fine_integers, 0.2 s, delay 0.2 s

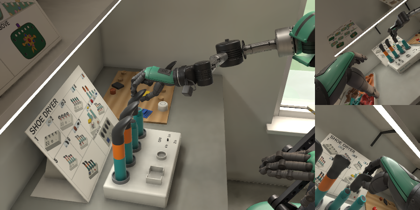R 690 -268 268, 48 -34 -81, 64 -49 59, 16, tips 15 30 124, 24 61 125, 7 61 125, -10 43 56, -22 42 51. L 553 246 311, 41 -46 -79, -52 59 -62, 96, tips 15 12 123, 21 -106 124, 4 -106 125, -13 -107 122, -28 -104 102. Base. Camera 988 580 806, -33 -77 -54, -92 39 1
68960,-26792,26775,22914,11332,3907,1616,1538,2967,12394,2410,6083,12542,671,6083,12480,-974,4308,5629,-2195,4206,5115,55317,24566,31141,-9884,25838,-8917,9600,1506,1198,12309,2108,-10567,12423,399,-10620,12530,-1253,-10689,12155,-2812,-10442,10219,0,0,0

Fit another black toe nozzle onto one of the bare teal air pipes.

69637,-25877,24904,22880,11343,3985,121,1806,5064,11691,2200,4959,12154,606,5169,12092,-982,4326,5613,-2165,4213,5124,55302,24527,31159,-9879,25839,-8927,9600,1503,1198,12309,2112,-10566,12424,398,-10619,12530,-1256,-10691,12154,-2814,-10441,10220,-6,-10,0
